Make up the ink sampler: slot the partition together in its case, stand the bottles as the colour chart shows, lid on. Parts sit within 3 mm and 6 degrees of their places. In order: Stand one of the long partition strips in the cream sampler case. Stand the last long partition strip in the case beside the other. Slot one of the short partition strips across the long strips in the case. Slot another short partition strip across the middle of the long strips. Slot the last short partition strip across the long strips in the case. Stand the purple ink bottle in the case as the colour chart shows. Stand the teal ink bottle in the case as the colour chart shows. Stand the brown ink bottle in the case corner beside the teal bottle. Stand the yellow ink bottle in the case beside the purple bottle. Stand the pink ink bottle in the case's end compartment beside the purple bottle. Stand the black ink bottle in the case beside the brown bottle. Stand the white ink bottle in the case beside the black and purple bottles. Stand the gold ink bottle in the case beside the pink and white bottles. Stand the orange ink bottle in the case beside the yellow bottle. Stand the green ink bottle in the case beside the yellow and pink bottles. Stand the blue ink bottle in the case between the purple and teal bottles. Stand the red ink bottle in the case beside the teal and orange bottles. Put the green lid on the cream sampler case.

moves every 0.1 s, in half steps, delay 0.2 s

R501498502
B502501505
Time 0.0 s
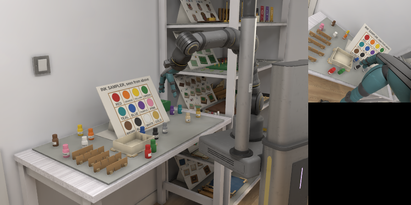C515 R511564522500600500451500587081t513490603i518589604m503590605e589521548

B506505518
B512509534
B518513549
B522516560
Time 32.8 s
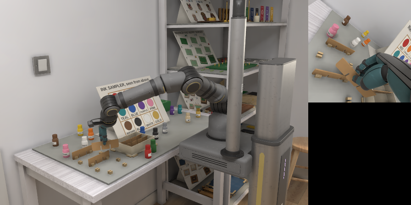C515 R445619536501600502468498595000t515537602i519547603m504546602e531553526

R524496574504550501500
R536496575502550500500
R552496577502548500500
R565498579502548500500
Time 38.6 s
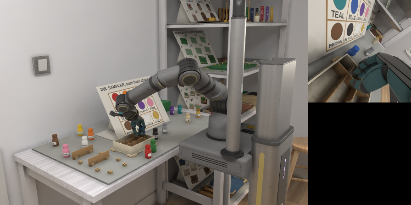C515 R478624579503600506555493583014t514527603i519553604m504553604e532545533

R466490471497452497500
R464496470496452499500t499499501
R462500470496452499500
R458500469498450500500
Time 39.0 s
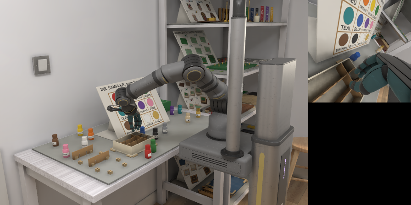C515 R473618575503600505537494593019t513523604i518555605m504556605e536542532

R454500470498450500500
R450498471498450501500
R444500469496452501500
R437498471496452501500
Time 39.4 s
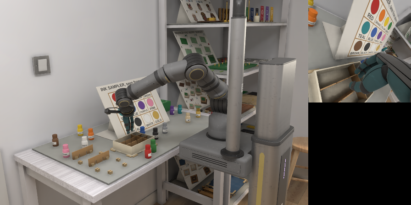C515 R467618570502600504510495599020t513523605i518555605m504556605e537541531

R431500470496452499500
R427500471498450500500
R421500469498450501500
R412498471498450501500
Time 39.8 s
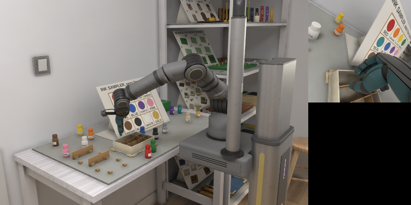C515 R457618564502600503483497599020t513523605i518555605m504556605e536542532

R408498472496452501500
R402500471496452501500
R400500472496452501500
R398498472497450503500
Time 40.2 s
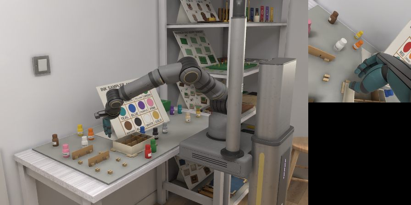C515 R443618559501600502457499590020t513523605i518555605m504556605e531545534

R398502472497452503500
R408516474497456503500
R423534480498464501500
R449544489498476501500
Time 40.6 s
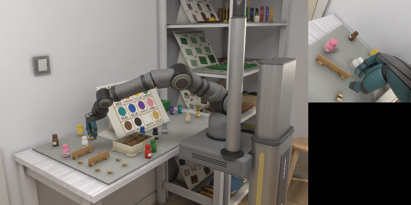C515 R427618554501600501434500575020t513523605i518555605m504556605e522553539

R474544495
R490532498
hold
hold
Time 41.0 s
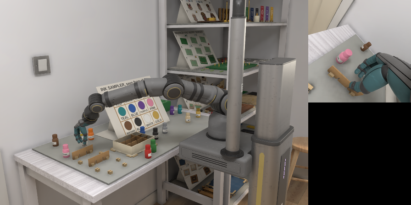C515 R417624551501600500423500564020t513523605i518555605m504556605e516563544

R501500502
hold
hold
R501512502
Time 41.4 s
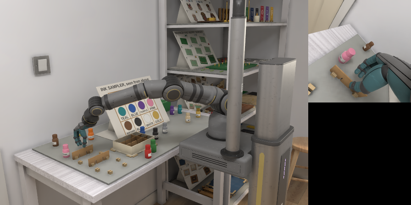C515 R416627551500600500422500563020t513523605i518555605m504556605e515564544

R501524502
R501534502500498500500
R502536500
R502526500
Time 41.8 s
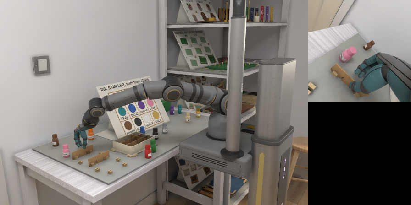C515 R417629551500600500422500563020t513523605i518555605m504556605e515565544

hold
hold
hold
hold
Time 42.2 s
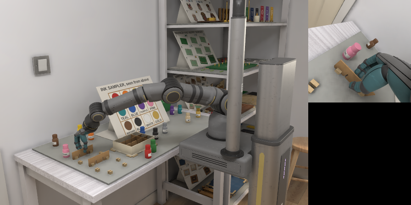C515 R417633551500600500422500563020t513523605i518555605m504556605e515566543

Rt501508500i500496500m500495500
Rt502515497i501492498m500492497
Rt502515496i500492498m500492497
Rt502515494i500492497m500492496
Rt502513495i499492497m500492496
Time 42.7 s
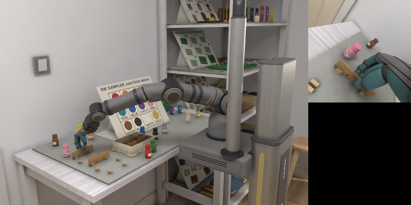C515 R417633551500600500422500563006t514532604i518550604m504550604e515566543

Rt502514494i499492497m500493496
Rt502515493i500492497m500493496
Rt501516492m501493496
hold
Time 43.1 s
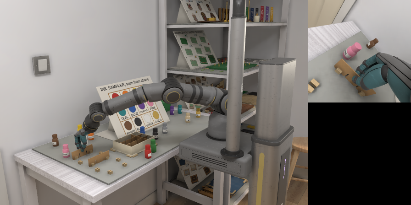C515 R417633551500600500422500562000t514536602i518547603m503547602e515566543

Rt501515492i499492496
hold
hold
R500484502
R500470502
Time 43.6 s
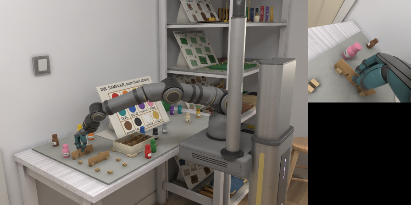C515 R417633551500600500422500562000t515537602i519546603m504547602e515566543

R501458502
R501456502
R501466502
hold
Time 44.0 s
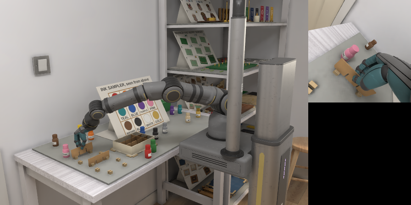C515 R417630551500600500422500562000t515537602i519547603m504546602e515565544

hold
hold
hold
R502484500500502500500
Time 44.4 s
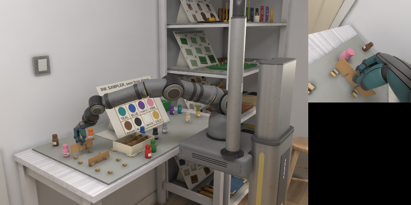C515 R417626551500600500422500562000t515537602i519547603m504546602e516563544

R506468501500504500500
R521446507500516500500
R535432515502528500500
R550420521502538499500
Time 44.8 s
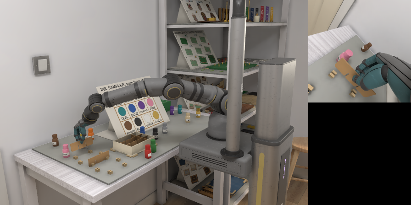C515 R417623551500600500423500564000t515537602i519547603m504546602e516562544

R559414521502544499500
R564416525502548499500
R564420525504550499500
R566430525504550499500
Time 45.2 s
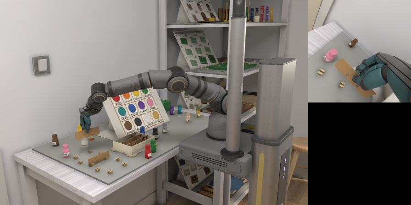C515 R424610554500600501437499578000t515537602i519547603m504546602e520555542

R566438525505550497500
R566450525504552499500
R566460525505552497500
R564472525504552499500
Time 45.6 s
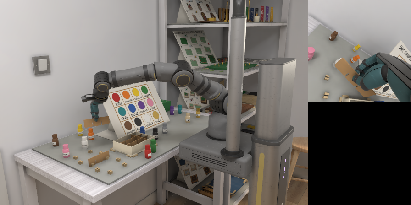C515 R435599558501600503461498592000t515537602i519547603m504546602e525549540

R563484527504550499500
R565498527504550499500
R566510525504550499500
R566522525504550499500
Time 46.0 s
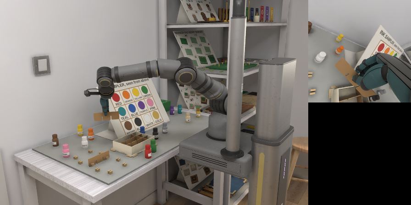C515 R445595562502600504489496599000t515537602i519547603m504546602e528546538

R564532525506550500500
R564546525506550501500
R564556525506550501500
R564566525504550501500e500512484
